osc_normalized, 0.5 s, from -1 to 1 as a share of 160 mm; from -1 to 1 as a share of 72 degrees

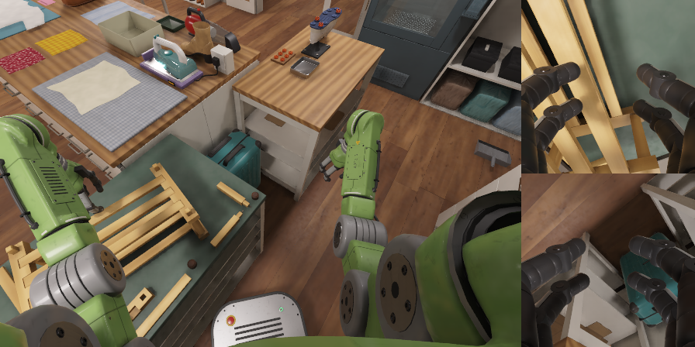R 507 -361 90, 5 7 -100, -10 99 6, 36, tips 18 -26 146, 18 26 147, -18 26 147, -18 -26 146. L 475 394 217, -2 3 -100, 98 18 -1, 47, tips 19 32 147, 18 -32 147, -18 -32 147, -18 32 147. Base. Camera 103 -13 797, 54 -10 -84, -19 -98 0

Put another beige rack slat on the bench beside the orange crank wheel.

[0.000, 0.000, 0.000, 0.000, 0.000, 0.000, 0.43, 0.000, 0.000, 0.000, 0.000, 0.000, 0.000, 0.000, 0.000, 0.000, 0.000, 0.000, 0.000, -0.181, -0.044, -0.071, -0.015, -0.019, 0.231, 0.25, 0.000, 0.000, 0.000, 0.000, 0.000, 0.000, 0.000, 0.000, 0.000, 0.000, 0.000, 0.000, 0.000, 0.000, 0.000]
